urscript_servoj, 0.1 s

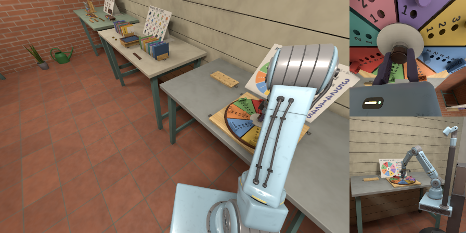R joints -1 34 -30 103 7 56 -115, 529 -175 915, 0 0 -100, -86 50 0, 31. Torso joints 465. Base. Camera 17 197 1449, 64 11 -76, 16 -99 0
servoj([-0.0104, 0.5904, -0.5200, 1.8046, 0.1200, 0.9857, -2.0008])
rq_move(145)
set_torso([0.465])
set_base([0.000, 0.000, 0.0000])

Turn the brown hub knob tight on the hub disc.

servoj([-0.1256, 0.6433, -0.6834, 1.7926, 0.2348, 1.0359, -1.6345])
rq_move(255)
set_torso([0.467])
set_base([0.000, 0.000, -0.0003])
